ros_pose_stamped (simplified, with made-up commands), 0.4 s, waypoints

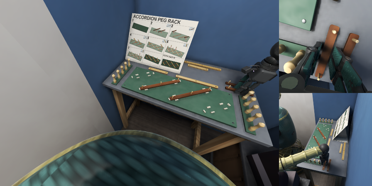R 721 -288 13, 0 0 -100, 100 6 0, 29. Base. Camera 118 36 435, 56 30 -77, 47 -88 0
pose: {position: {x: 0.7213, y: -0.2878, z: 0.0127}, orientation: {x: -0.685, y: -0.729, z: -0.002, w: 0.000}}
gripper: {position: 0.0285}
base: {forward: 0.0000, left: 0.0000, turn_left: 0.000}

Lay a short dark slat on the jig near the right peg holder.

pose: {position: {x: 0.7204, y: -0.2880, z: 0.0079}, orientation: {x: -0.685, y: -0.729, z: -0.003, w: 0.000}}
base: {forward: -0.0001, left: 0.0000, turn_left: 0.000}
